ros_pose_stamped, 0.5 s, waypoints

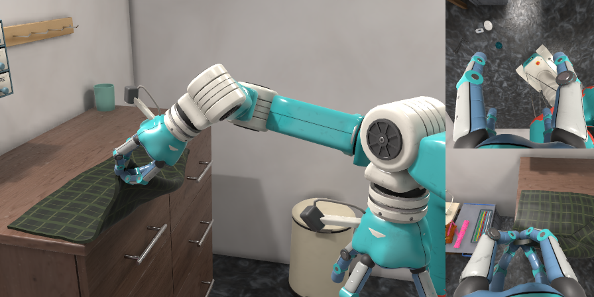R 578 -446 940, 56 -50 -66, -82 -21 -53, 4, tips 0 -9 119, 9 0 119, 0 8 119, -6 0 117. L 418 -27 887, 0 0 -100, 0 -100 0, 126, tips 0 73 123, 73 0 123, 0 -73 123, -73 0 123. Camera 807 260 1249, -48 -80 -35, -86 51 0
right_pose: {position: {x: 0.5777, y: -0.4457, z: 0.9396}, orientation: {x: -0.662, y: 0.627, z: -0.411, w: 0.013}}
right_gripper: {position: 0.0039}
right_thumb: {thumb_x: 0.0000, thumb_y: -0.0092, thumb_z: 0.1188}
right_index: {index_x: 0.0089, index_y: 0.0000, index_z: 0.1194}
right_middle: {middle_x: 0.0000, middle_y: 0.0081, middle_z: 0.1189}
right_ring: {ring_x: -0.0059, ring_y: 0.0000, ring_z: 0.1172}
left_pose: {position: {x: 0.4181, y: -0.0267, z: 0.8870}, orientation: {x: -1.000, y: 0.000, z: 0.002, w: 0.000}}
left_gripper: {position: 0.1261}
left_thumb: {thumb_x: 0.0000, thumb_y: 0.0727, thumb_z: 0.1231}
left_index: {index_x: 0.0728, index_y: 0.0000, index_z: 0.1231}
left_middle: {middle_x: 0.0000, middle_y: -0.0728, middle_z: 0.1231}
left_ring: {ring_x: -0.0728, ring_y: 0.0000, ring_z: 0.1231}

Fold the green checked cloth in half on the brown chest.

right_pose: {position: {x: 0.6542, y: -0.5175, z: 0.9524}, orientation: {x: -0.655, y: 0.640, z: -0.400, w: 0.021}}
right_gripper: {position: 0.0000}
right_thumb: {thumb_x: 0.0000, thumb_y: 0.0108, thumb_z: 0.1043}
right_index: {index_x: -0.0211, index_y: 0.0000, index_z: 0.0932}
right_middle: {middle_x: 0.0000, middle_y: -0.0203, middle_z: 0.0936}
right_ring: {ring_x: 0.0195, ring_y: 0.0000, ring_z: 0.0952}
left_pose: {position: {x: 0.4182, y: -0.0268, z: 0.8868}, orientation: {x: -1.000, y: 0.000, z: 0.002, w: 0.001}}
